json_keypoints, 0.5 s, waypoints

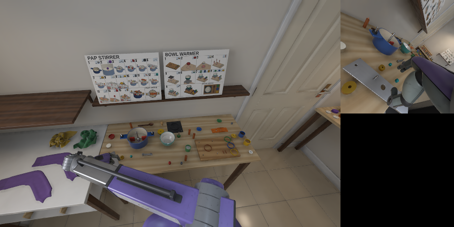R 549 314 80, -4 -17 -98, 16 -97 16, 66, tips 16 19 106, 21 99 120, 4 100 123, -9 31 79, -18 32 70. Base. Camera 31 137 892, 66 -31 -69, -43 -90 0
{"arm": {"points": [553.5, 334.9, 197.7, 541.5, 356.0, 72.6, 555.5, 272.4, 86.6], "thumb": [16.2, 18.7, 106.0], "index": [21.1, 99.3, 120.4], "middle": [4.0, 99.9, 122.8], "ring": [-8.6, 31.0, 78.5], "little": [-18.4, 32.0, 70.3]}, "base": [0.0, 0.0, 0.000]}

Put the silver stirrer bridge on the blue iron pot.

{"arm": {"points": [553.3, 337.3, 179.0, 541.1, 358.0, 53.9, 555.8, 274.5, 68.1], "thumb": [16.3, 18.4, 106.0], "index": [21.0, 99.7, 120.9], "middle": [4.1, 99.2, 122.8], "ring": [-8.7, 30.6, 78.1], "little": [-18.1, 32.2, 71.2]}, "base": [0.1, -0.1, -0.001]}
